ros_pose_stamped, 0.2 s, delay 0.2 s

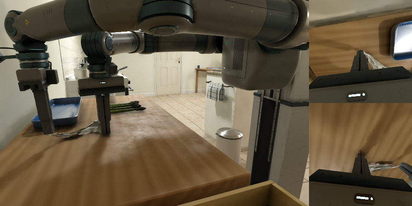R 639 187 15, 0 0 -100, 93 36 0, 2. L 782 241 49, -3 -1 -100, 20 -98 0, 2. Base. Camera 539 742 235, -10 -96 -24, -99 11 -2
right_pose: {position: {x: 0.6394, y: 0.1866, z: 0.0153}, orientation: {x: -0.565, y: -0.825, z: 0.002, w: 0.001}}
right_gripper: {position: 0.0021}
left_pose: {position: {x: 0.7824, y: 0.2414, z: 0.0486}, orientation: {x: 0.995, y: 0.099, z: -0.016, w: 0.002}}
left_gripper: {position: 0.0017}
base: {forward: 0.0000, left: 0.0000, turn_left: 0.000}

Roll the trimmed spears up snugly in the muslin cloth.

right_pose: {position: {x: 0.6268, y: 0.1868, z: 0.0378}, orientation: {x: -0.512, y: -0.859, z: 0.001, w: 0.000}}
right_gripper: {position: 0.0032}
left_pose: {position: {x: 0.7782, y: 0.2398, z: 0.0668}, orientation: {x: 0.995, y: 0.099, z: -0.013, w: 0.001}}
left_gripper: {position: 0.0000}
base: {forward: 0.0000, left: 0.0001, turn_left: 0.000}
